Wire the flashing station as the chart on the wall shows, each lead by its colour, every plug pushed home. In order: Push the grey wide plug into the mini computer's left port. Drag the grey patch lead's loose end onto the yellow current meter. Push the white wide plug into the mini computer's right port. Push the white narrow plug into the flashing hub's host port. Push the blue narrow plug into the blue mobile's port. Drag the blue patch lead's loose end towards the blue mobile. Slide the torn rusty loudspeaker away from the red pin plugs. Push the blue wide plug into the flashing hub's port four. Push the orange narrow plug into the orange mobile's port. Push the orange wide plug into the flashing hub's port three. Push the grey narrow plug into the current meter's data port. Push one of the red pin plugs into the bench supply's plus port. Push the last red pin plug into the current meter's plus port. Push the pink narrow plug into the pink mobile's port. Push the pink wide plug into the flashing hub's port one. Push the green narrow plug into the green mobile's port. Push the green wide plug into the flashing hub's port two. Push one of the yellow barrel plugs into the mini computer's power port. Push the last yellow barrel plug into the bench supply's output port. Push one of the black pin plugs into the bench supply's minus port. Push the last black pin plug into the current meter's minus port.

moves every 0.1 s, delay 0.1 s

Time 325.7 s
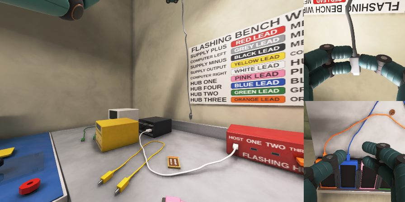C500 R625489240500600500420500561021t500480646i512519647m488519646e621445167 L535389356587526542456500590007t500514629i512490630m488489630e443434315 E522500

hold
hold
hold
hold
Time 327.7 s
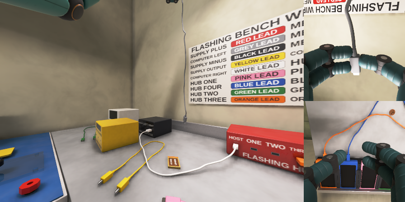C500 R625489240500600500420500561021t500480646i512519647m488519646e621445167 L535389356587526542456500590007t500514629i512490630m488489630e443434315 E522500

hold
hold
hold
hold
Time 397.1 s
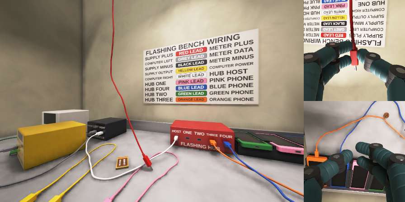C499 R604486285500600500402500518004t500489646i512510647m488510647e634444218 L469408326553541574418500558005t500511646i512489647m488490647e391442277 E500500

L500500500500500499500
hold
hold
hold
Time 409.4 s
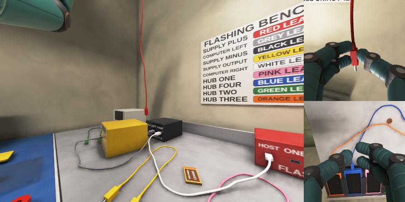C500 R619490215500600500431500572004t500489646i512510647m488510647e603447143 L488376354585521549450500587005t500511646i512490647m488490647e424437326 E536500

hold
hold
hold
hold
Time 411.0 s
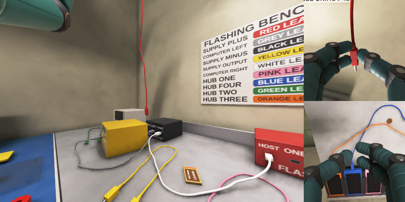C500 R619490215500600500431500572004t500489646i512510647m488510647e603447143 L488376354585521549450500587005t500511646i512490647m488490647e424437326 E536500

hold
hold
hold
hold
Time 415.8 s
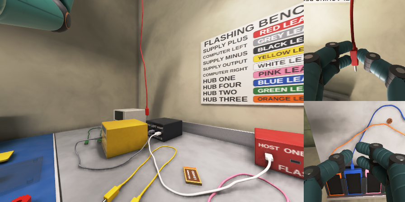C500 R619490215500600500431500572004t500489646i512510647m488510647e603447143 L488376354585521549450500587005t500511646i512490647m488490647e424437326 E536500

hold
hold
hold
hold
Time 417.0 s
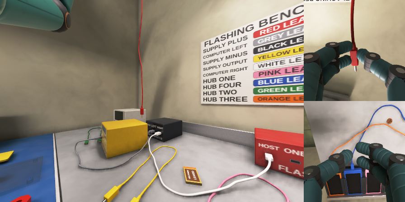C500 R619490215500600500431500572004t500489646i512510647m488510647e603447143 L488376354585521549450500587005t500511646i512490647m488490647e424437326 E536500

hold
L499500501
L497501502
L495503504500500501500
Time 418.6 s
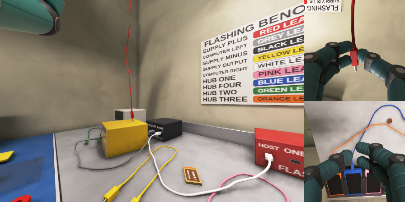C500 R619490215500600500431500572004t500489646i512510647m488510647e603447143 L473382363582526550448500585005t500511646i512490647m488490647e415441324 E536500

L483505504499498501500
L483506504499498501500
L483507504499498501500
L483509505499498502500
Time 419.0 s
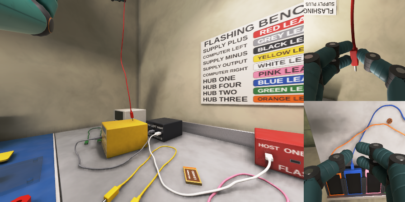C500 R619490215500600500431500572004t500489646i512510647m488510647e603447143 L465385365581528552446500584005t500511646i512490647m488490647e411443323 E536500

L483510505499497502500
L482511505499497502500
L481512505498497502500
L481513504498497502500
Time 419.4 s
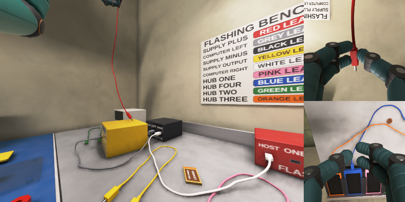C500 R619490215500600500431500572004t500489646i512510647m488510647e603447143 L459389367578530554443500582005t500511646i512490647m488490647e407444321 E536500

L482513503498497503500
L481512504498497503500
L482512505498496502500
L484511504499497502500
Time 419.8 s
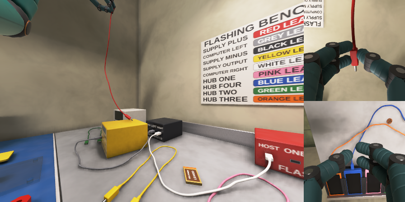C500 R619490215500600500431500572004t500489646i512510647m488510647e603447143 L450394369575535557439500579005t500511646i512490647m488490647e401446317 E536500

L486510502499498502500
L490507501499498501500
L494505501
hold
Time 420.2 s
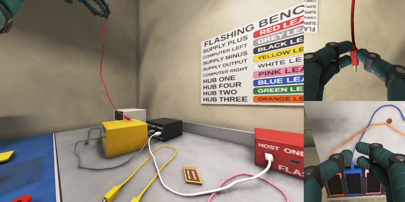C500 R619490215500600500431500572004t500489646i512510647m488510647e603447143 L444399370571537560436500577005t500511646i512490647m488490647e393447311 E536500

hold
hold
hold
L501502497499500501500
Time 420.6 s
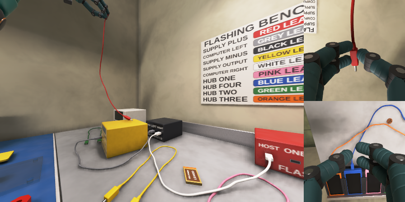C500 R619490215500600500431500572004t500489646i512510647m488510647e603447143 L444399370571537560436500577005t500511646i512490647m488490647e393447310 E536500

L502504493
L504506487499500501500
L506508481499500502500
L507509477499500502500
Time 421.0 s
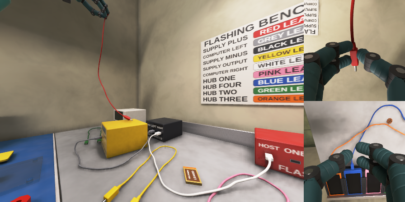C500 R619490215500600500431500572004t500489646i512510647m488510647e603447143 L445401367571539559436500577005t500511646i512490647m488490647e390447306 E536500

L508511476498500502500t500489495
L507512476498500502500t500490496e488502482
L506512476498500502500
L503513478497500502500t500489496i500509497m500509497
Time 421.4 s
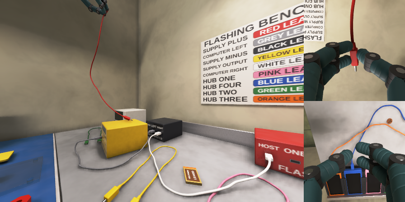C500 R619490215500600500431500572004t500489646i512510647m488510647e603447143 L448406357569542559435500576005t500511646i512490647m488490647e383447296 E536500

L500515480497499503500t500490496i500508497
L497516481497498504500
L495517481496498504500
L494518482496498504500
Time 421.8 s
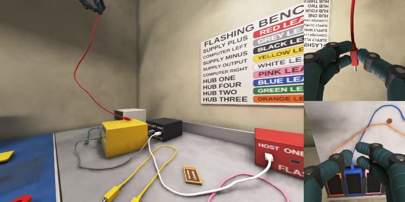C500 R619490215500600500431500572004t500489646i512510647m488510647e603448143 L448413347565548558433500575005t500511646i512490647m488489647e378448286 E536500

L493518483496498504500
L493518484496498504500e494508490
L493519484496497504500e495511497
L491519486496497504500e496512498
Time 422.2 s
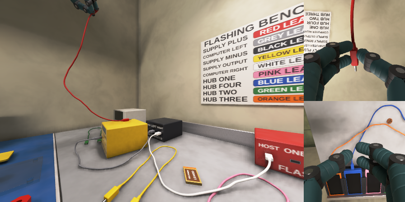C500 R619490215500600500431500572004t500489646i512510647m488510647e603448143 L445420340561555558431500573005t500511646i512490647m488489647e375450281 E536500

L489519488495497504500e496511497
L487521492495496505500e496509494
L486522494495495505500t500489495i500509496e496509494
L485522495494495505500t500490496i500508497e496510496
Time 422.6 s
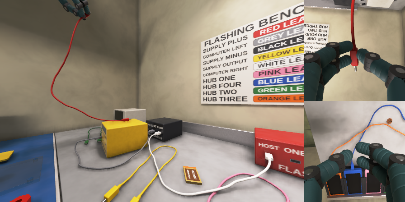C500 R623491217500600500430500572004t500489646i512510647m488510647e608449145 L444431336554562558427500568005t500511646i512490647m488489647e377457279 E536500

L485521495494496505500e496508493
L485522495494495505500e496507489
L485521495495495505500e497509492
L486519495495495504500e497511497
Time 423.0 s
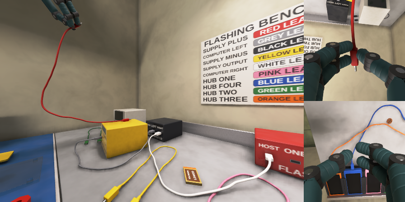C500 R619490215500600500431500572004t500489646i512510647m488510647e603448143 L433439333545570555422500563005t500511646i512490647m488489647e371459275 E536500

L487518495495496504500e498508496
L491513497496497503500e498504494
L495508498497498502500e499501496
L498503499
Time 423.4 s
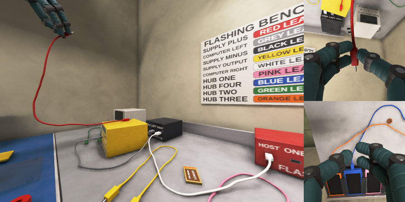C500 R619490215500600500431500572004t500489646i512510647m488510647e603447143 L428447331538576553419500558005t500511646i512490647m488489647e370463273 E536500

hold
L500500500
L500500500
hold
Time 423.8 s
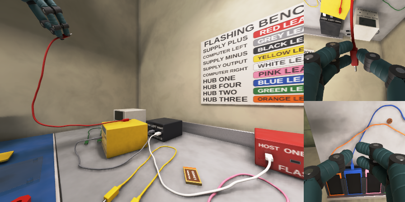C500 R619490215500600500431500572004t500489646i512510647m488510647e603448143 L427448330537577552418500558005t500511646i512490647m488489647e370463272 E536500

L499502501
L497507504499499501500
L494512508497499502500
L489518513495498503500
L486522516494498504500
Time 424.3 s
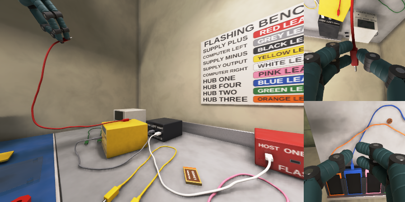C500 R619490215500600500431500572004t500489646i512510647m488510647e603448143 L426451332535578551418500557005t500511646i512490647m488489647e370463272 E536500

L487524517494498504500e500502500
L487524518494498504500e500502502
L487525519494498504500e500500502
L486525518494498504500e500498502
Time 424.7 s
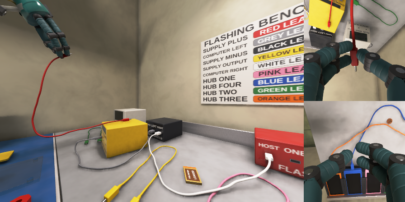C500 R619490215500600500431500572004t500489646i512510647m488510647e603447143 L419462341529585543416501554005t500511646i512490647m488489647e370463271 E536500

L486525517494498505500t500488495i500509496m500510496e501497503
L486524517494498505500t500490496i500508497m500509497
L487524518494498504500
L490524518495499504500
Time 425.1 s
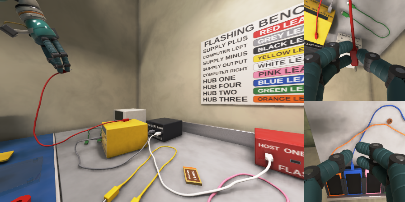C500 R619490215500600500431500572004t500489646i512510647m488510647e603448143 L413474348522591536415500552004t500511646i512490647m488489647e371462273 E536500

L494524519495502504500m500509496
L498523522495504504500
L502524524495506504500e506496523
L504525524495506505500e508497524
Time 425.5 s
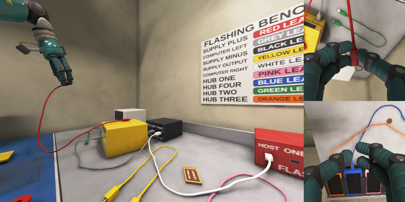C500 R619490215500600500431500572004t500489646i512510647m488510647e603447143 L411483356518594528416500554004t500511646i512490647m488490647e372460278 E536500

L504525523496506504500t500489495i500509496e509495523
L504525523496507504500e510495524
L504523524496507504500t500488495m500510496
L504524524495506504500
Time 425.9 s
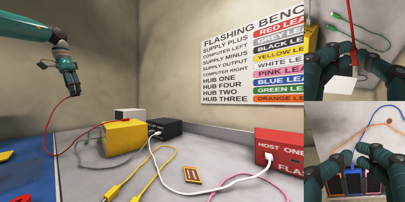C500 R623491217500600500430500572004t500489646i512510647m488510647e608449145 L415497368514597518423499563004t500511646i512490647m488489647e381459292 E536500

L503524522495506504500t500489495m500509496
L505524521496506504500m500510496
L510523519496505504500t500488495i500510496
L515522516495504503500t500487494m500511496
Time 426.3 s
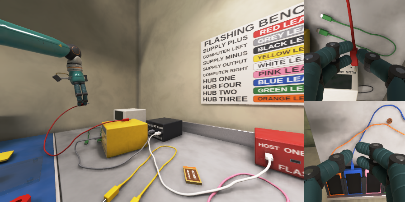C500 R619490215500600500431500572004t500489646i512510647m488510647e603447143 L414506377509599510429500571004t500511646i512490647m488489647e384455303 E536500

L517523514495504503500
L517523515496504503500
L517524515496503503500
L518523515495503503500
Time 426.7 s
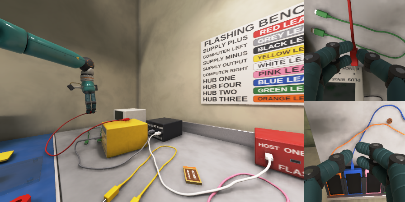C500 R619490215500600500431500572004t500489646i512510647m488510647e603447143 L421515382506600502433502574004t500511646i512490647m488489647e391455311 E536500

L518523515495503503500
L518522515496503503500
L516521514497503503500
L513519512497502502500e524505518
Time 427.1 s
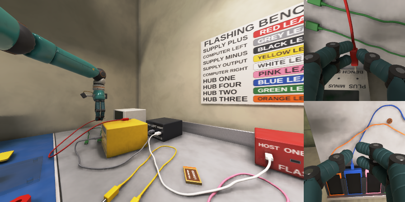C500 R619490215500600500431500572004t500489646i512510647m488510647e603447143 L429527390501600494437505577004t500511646i512490647m488489647e405458325 E536500

L510514510e520503514
L509511510
L509510509
L508506508
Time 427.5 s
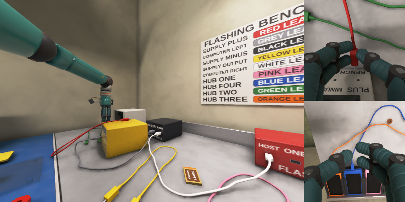C500 R619490215500600500431500572004t500489646i512510647m488510647e603448143 L434533394499600491438506578004t500511646i512490647m488489647e411460329 E536500

L506505505
L503503503
L501501501
hold
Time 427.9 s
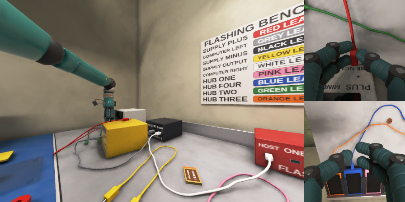C500 R619490215500600500431500572004t500489646i512510647m488510647e603447143 L436535396499600492438506578004t500511646i512490647m488489647e415461331 E536500

L500500500500501500500
hold
hold
L500501504497500499500
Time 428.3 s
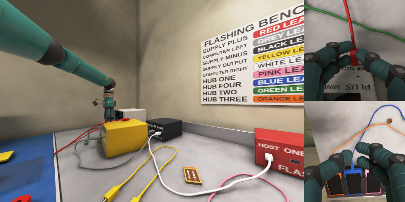C500 R619490215500600500431500572004t500489646i512510647m488510647e603447143 L436535396499600492438506578004t500511646i512490647m488489647e415461331 E536500

L500501507495501498500
L502501507496501498500
L503501505
hold
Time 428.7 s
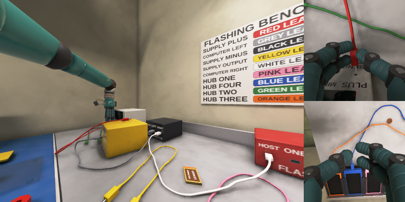C500 R619490215500600500431500572004t500489646i512510647m488510647e603447143 L436535398501599487439511579004t500511646i512490647m488489647e420464334 E536500

hold
hold
hold
L501500501
hold
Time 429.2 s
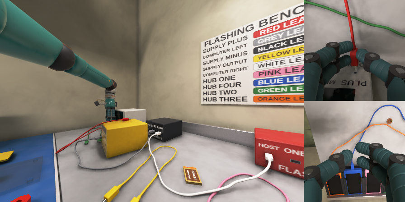C500 R619490215500600500431500572004t500489646i512510647m488510647e603447143 L437535399502599487439512579004t500511646i512490647m488489647e422465335 E536500

L502500502
L502501502
L503501502
L503500503t500490496i500508497m500509496
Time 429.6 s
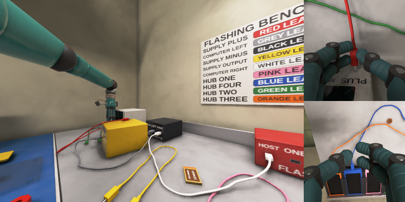C500 R619490215500600500431500572004t500489646i512510647m488510647e603448143 L438535400502599487439512579004t500511646i512490647m488489647e423465335 E536500

L503499504
L503499504t500489495i500509496m500510495
L504500504t500488494i500510496m500512495
L504500503t500486494i500511496
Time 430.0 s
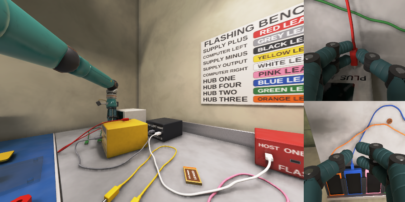C500 R619490215500600500431500572004t500489646i512510647m488510647e603448144 L439535401501599486439512579004t500511646i512490647m488489647e426466336 E536500

L504500504
L505500504
L506500504i500511495m500513495
L506500505
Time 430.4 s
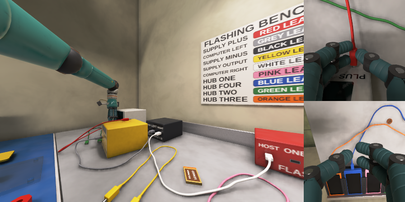C500 R619490215500600500431500572004t500489646i512510647m488510647e603448144 L439535401501599486439512578004t500510645i512490647m488488647e427467337 E536500

L506500505
hold
hold
hold
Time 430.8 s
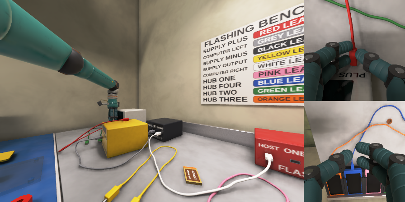C500 R619490215500600500431500572004t500489646i512510647m488510647e604448144 L440535402501599487439511579004t500510645i512490647m488488648e428467337 E536500

L506500504500500500500
L507500505
L507500506
L508500506
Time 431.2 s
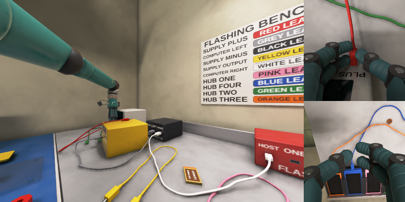C500 R619490215500600500431500572004t500489646i512510647m488510647e604448144 L440535402501599487440511579004t500510645i512490647m488488648e428468337 E536500

hold
hold
hold
L509500502
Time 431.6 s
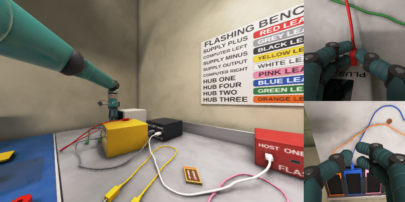C500 R619490215500600500431500572004t500489646i512510647m488510647e604448144 L440535403502599487440511579004t500510645i512490647m488488648e429468338 E536500

L510500502
L511500502
hold
L511499502
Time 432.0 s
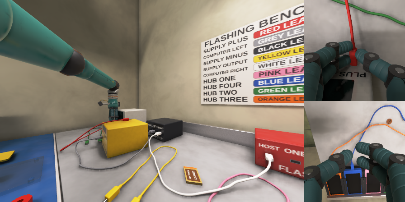C500 R619490215500600500431500572004t500489646i512510647m488510647e604448144 L440536403502599487440511579004t500510645i512490647m488488648e429468337 E536500

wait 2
L511500502
hold
L509500502
L507500501
L504500501
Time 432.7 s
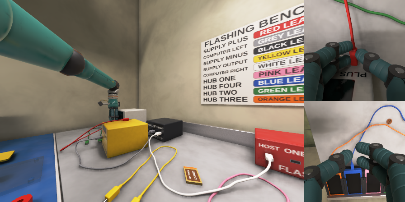C500 R619490215500600500431500572004t500489646i512510647m488510647e604448144 L440536403503599487440512579004t500510646i512490647m488489647e429468337 E536500

L502500501
L501500500
L500500500
L500500500
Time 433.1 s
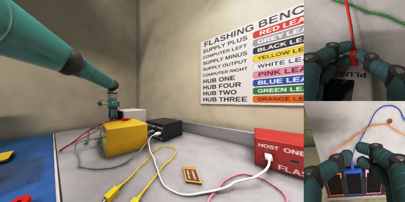C500 R619490215500600500431500572004t500489646i512510647m488510647e603448144 L440535403502599487440512579004t500510646i512490647m488489648e428468337 E536500

hold
hold
L498499500
L497499499
L497500499
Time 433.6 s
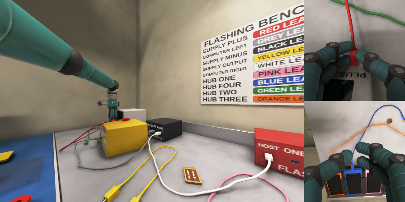C500 R619490215500600500431500572004t500489646i512510647m488510647e603448143 L439535403502599487440511579004t500510646i512490647m488488648e428468337 E536500

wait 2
Lt500487494
L498500499t500492496i500506497m500508496
Lt500502499i500498499m500500498
L498500500t500508500i500493500m500495499
Lt500509500i500492500m500494499
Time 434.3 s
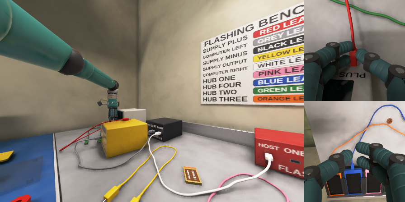C500 R619490215500600500431500572004t500489646i512510647m488510647e603447143 L439535403502599487440511579005t500511645i512490646m488488647e428468337 E536500

Li500493501
Lt500503500
Li500499500m500499500
hold
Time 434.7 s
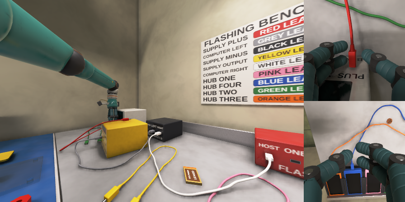C500 R619490215500600500431500572004t500489646i512510647m488510647e603447143 L439535403501599487439511579020t500519645i512482647m488482646e429468337 E536500

L501499500m500501500
hold
L501495500
L500490499
L499487499
L498485499
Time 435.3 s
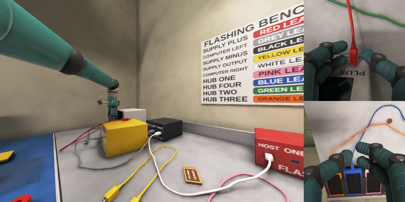C500 R619490215500600500431500572004t500489646i512510647m488510647e603447143 L439532403502599487440511579019t500519645i512483646m488483646e428466337 E536500

L496481498
L495477496
L495479495
L497483496
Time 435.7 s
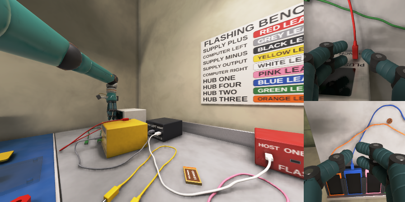C500 R619490215500600500431500572004t500489646i512510647m488510647e603447143 L438525402501599487439511579019t500519645i512483646m488483646e426463336 E536500

L499490498
hold
hold
hold
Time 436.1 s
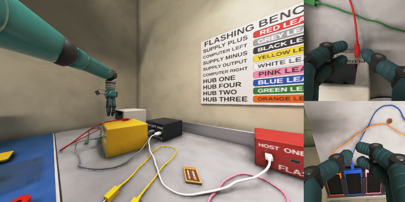C500 R619490215500600500431500572004t500489646i512510647m488510647e603447143 L437520401501599487439511579019t500519645i512483646m488483646e424461335 E536500

L502496495502501500500
L504490490504501500500
L507482483506502501500
L511477477507502501500
